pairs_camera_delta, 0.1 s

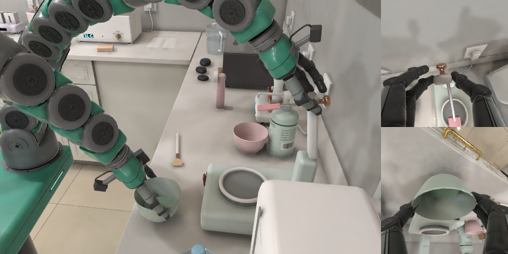R -80 159 743, 44 64 62, -38 -49 78, 97, tips 0 -59 145, 12 54 147, -12 57 146. L 242 -53 621, 67 67 31, -32 64 -70, 34, tips 0 21 149, 12 -38 147, -12 -24 150. Camera 609, -1 -84 -54

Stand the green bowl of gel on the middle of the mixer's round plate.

R: position x=+10 y=-34 z=-21 rotation rx=-0.1 ry=-0.1 rz=+0.1 grip=-15 thumb thumb_x=+0 thumb_y=+17 thumb_z=+1 index index_x=+0 index_y=-16 index_z=+0 middle middle_x=+0 middle_y=-18 middle_z=+0 | L: position x=+2 y=-1 z=+2 rotation rx=+0.1 ry=+0.0 rz=-0.2 grip=-15 thumb thumb_x=+0 thumb_y=-11 thumb_z=-3 index index_x=+0 index_y=-1 index_z=+0 middle middle_x=+0 middle_y=+9 middle_z=-2
